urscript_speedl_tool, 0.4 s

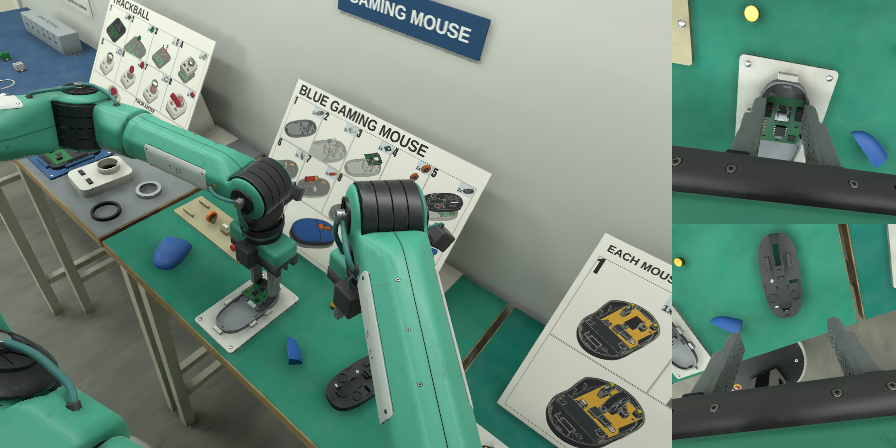R 72 526 370, 0 100 0, 61 0 -80, 78. L -78 637 543, 0 100 0, 75 0 -66, 33. Camera 1478, 5 67 74, 100 -7 0

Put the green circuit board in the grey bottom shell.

speedl(in_tool([0.000, 0.000, 0.000, 0.00, 0.00, 0.00]), a=5) # right
rq_move(73) # right
speedl(in_tool([-0.001, 0.000, 0.018, 0.00, 0.00, 0.00]), a=5) # left
rq_move(184) # left
